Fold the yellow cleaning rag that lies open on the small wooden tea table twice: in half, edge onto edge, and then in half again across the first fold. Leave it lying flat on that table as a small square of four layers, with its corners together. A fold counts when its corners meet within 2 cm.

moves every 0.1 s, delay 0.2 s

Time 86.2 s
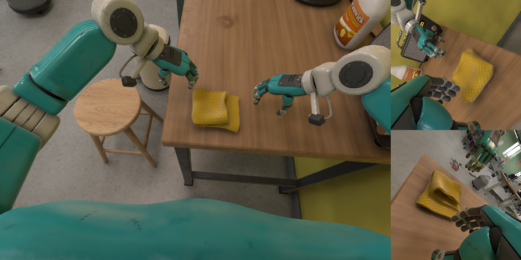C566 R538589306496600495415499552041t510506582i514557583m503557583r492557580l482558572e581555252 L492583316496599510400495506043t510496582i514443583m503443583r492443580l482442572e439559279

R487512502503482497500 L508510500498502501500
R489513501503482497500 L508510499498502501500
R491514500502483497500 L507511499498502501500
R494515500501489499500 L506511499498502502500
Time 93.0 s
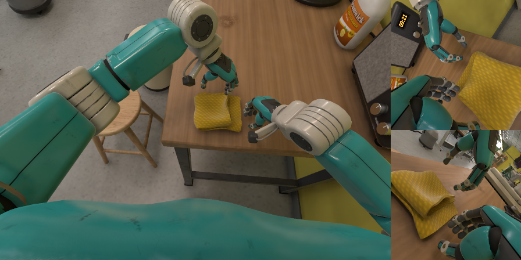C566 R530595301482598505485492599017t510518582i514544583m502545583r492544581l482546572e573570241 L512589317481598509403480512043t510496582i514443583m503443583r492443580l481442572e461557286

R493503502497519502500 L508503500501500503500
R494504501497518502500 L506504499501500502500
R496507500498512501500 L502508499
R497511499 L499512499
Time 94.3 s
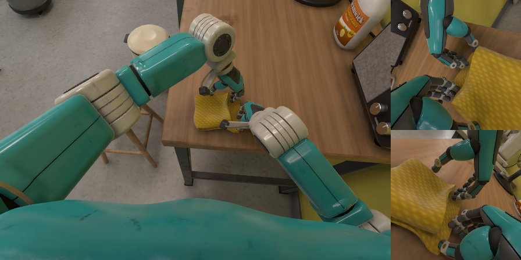C566 R526602303480598505523500597017t510518582i514544583m502545583r492544581l482546572e561578241 L517597318475596509404474512043t510496582i514443583m503443583r492443580l481442572e468558286

Rt499499500 Lt500489500i500512500m500512500r500512500
L499500499t500496499i500502499m500502499l500505499
Lt501488497i500507498m500504499r500506500l500506500
Lt500497500i500502500m500501500r500505500l500507500
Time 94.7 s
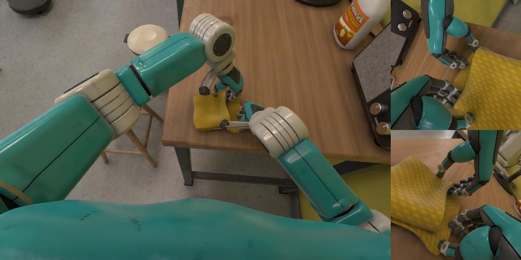C566 R526602303480598505523500597017t510518582i514544583m502545583r492544581l482546572e561578241 L517597318475596510404474512018t510483582i514455583m503456583r492456581l481453572e468558286

L499499499t501490497i500507499m500504499
Lt500503501i500499501m500501500r500497500l501498500
Rt499499501 Lt500495498i500502499m500502499r500501500l500501500
Lt499505502i500497501m500499501r500497500l500496500
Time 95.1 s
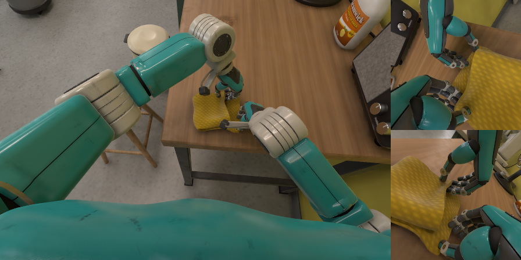C566 R526602303480598505523500597017t510518582i514544583m502545583r492544581l482546572e561578241 L517597318475596509404474512007t510476580i514460582m503458582r492461581l481460572e468558286

L498500499
hold
L498500498
Ri501500500
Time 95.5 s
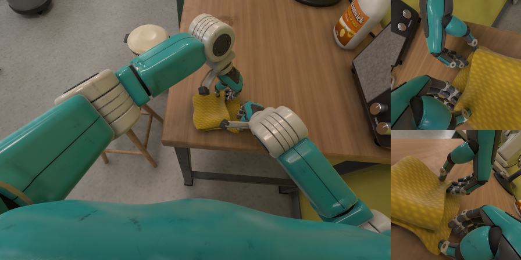C566 R526602303480598505523500597017t510518582i514544583m502545583r492544581l482546572e561578241 L516597318475596510404474512012t510479582i514458583m503457583r492458581l481456572e468558286

Rt499498500 L498500499
L498499499
L498499499t500495500i500505500m500505500r500506500l500506500
hold
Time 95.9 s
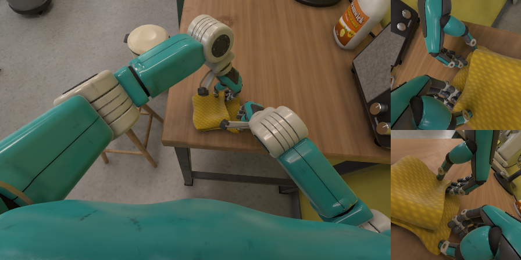C566 R526602303480598505523500597017t510518582i515544583m502545583r492544581l482546572e561578241 L516597318475596510404474512013t509480582i514458583m503457583r492457581l481455572e467558286

Ri499501500 Lt500494500i500506500m500506500r500506499l501506500
Lt500495500i500506500m500506500r500506499l501506500
Rt498498501 Lt500494500i500506500m500506500r500506500l500506500
Lt500493499i500507498m500506499l500506500
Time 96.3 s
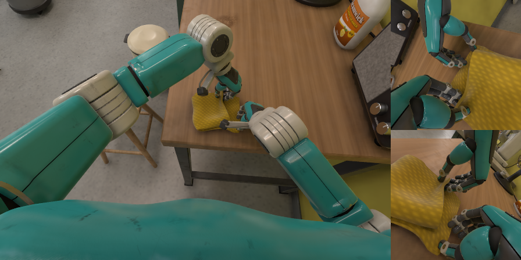C566 R526602303480598505523500597017t510518582i514544583m502545583r492544581l482546572e561578241 L516597318475596509404474512003t509476582i514463583m502463583r492464580l482462572e467558286

Lt500491499i500507498m500507499r500505500l501505500
Lt501490497i499506498m501504498
Lt502478492i498512495m501508496
Lt504468484i497517491m502510494
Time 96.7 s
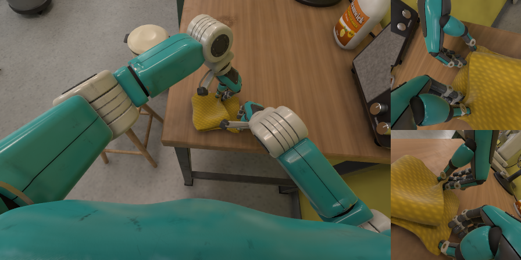C566 R526601303480598505523500597017t510518582i514544583m502545583r492544581l482546572e561578241 L516597318475596510404474512001t509476584i515465583m502466584r491469581l482468573e467558286

Lt505466482i497518491m502511494
hold
Rt499497500
Ri500501501
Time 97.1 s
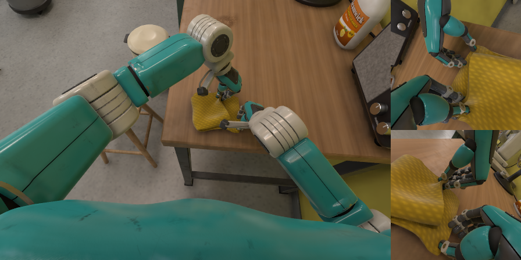C566 R526601303480598505523500597017t510518582i514544583m502545583r492544581l482546572e561578241 L516597318475596509404474512000t509474583i515466583m501468584r491471581l483470572e467558286

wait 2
Ri500501500 L502498498
L505497497
L509497495
L511498494
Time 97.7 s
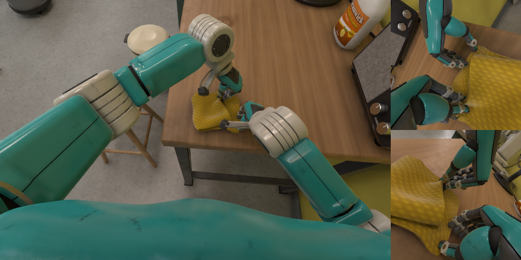C566 R526602303480598505523500597017t510517582i514544583m502545583r492544581l482546572e561578241 L517597318475596510404474512000t509474583i515466583m501468584r491471581l483470572e468558286

L512499494
L511500494
L509501495
L505501496
